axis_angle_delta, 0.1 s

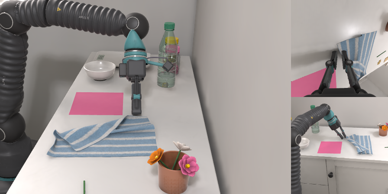R 545 -218 22, 7 -50 -87, 11 -86 50, 12. Camera 595 -1049 460, -3 90 -43, 100 5 3

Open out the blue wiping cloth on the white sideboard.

position: 0.0 0.0 0.0; rotation: 0.99 0.11 -0.07 0.2; gripper: 2.2
